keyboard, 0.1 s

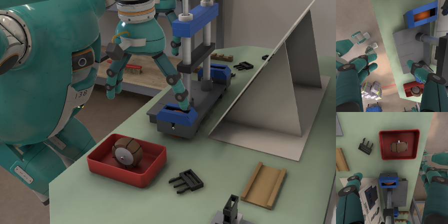R -54 297 572, 2 100 5, -90 0 44, 126, tips 0 -75 145, 12 74 146, -12 74 146. L -28 303 844, 1 99 -10, 70 -8 -71, 65, tips 0 42 146, 12 -40 147, -12 -41 147. Camera 1257, -3 51 86, 100 5 0

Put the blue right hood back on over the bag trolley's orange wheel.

esc
